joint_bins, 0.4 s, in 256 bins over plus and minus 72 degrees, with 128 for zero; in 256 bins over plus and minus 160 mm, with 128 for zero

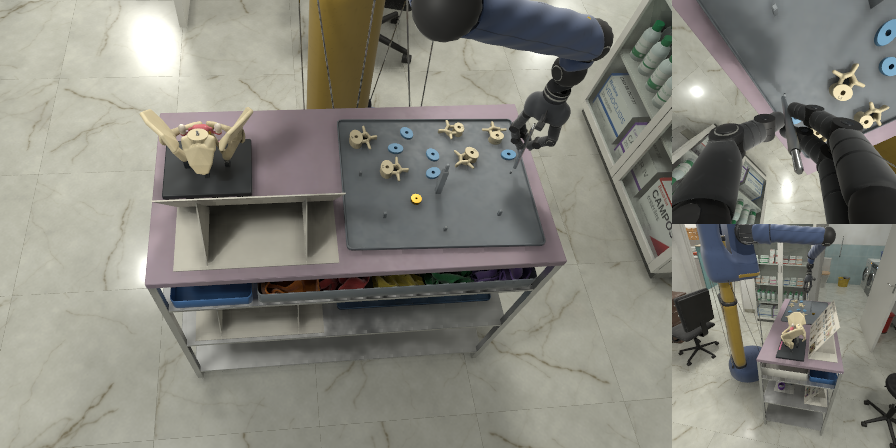R joints 91 32 -114 104 -67 -6 -35, 713 -143 1010, 0 0 -100, -96 -27 0, 0, tips 0 -9 176, 15 14 178, -15 5 176. Torso joints 947. Base. Camera 1012 -1221 2159, -34 38 -86, 67 74 6

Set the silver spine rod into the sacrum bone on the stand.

129 129 128 129 128 128 127 0 128 132 126 128 125 127 128 124 127 128 128 128 128
